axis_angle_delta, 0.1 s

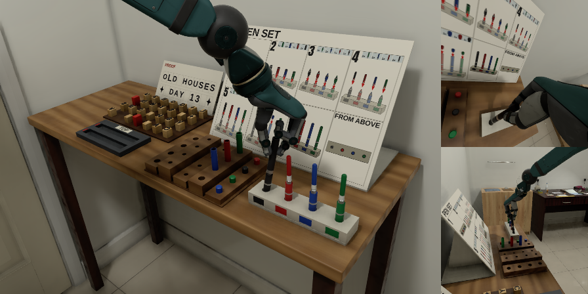R 672 -211 919, -11 9 -99, 90 -40 -14, 2, tips 16 34 124, 16 56 125, 7 45 63. Camera 322 -692 1257, 39 78 -48, 88 -48 -7

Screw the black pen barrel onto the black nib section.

position: -0.8 -0.7 -0.1; rotation: 0.30 -0.42 -0.86 9.4; gripper: 0.0; thumb: 0.2 1.5 -0.5; index: 0.1 -1.2 -0.4
